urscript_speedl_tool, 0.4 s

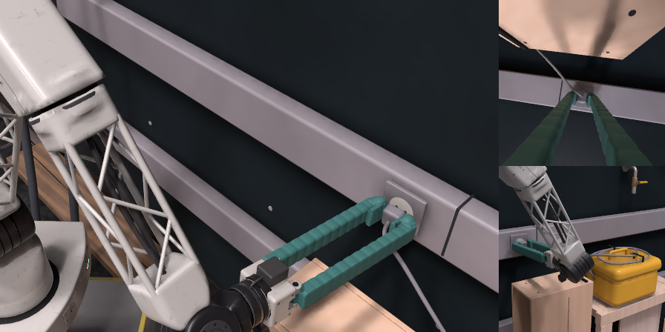R 243 689 677, 76 12 64, -64 2 77, 35. Camera 1636, 0 64 77, 100 0 0

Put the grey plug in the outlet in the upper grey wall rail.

speedl(in_tool([-0.003, 0.009, 0.000, 0.21, 0.06, 0.02]), a=5)
rq_move(254)
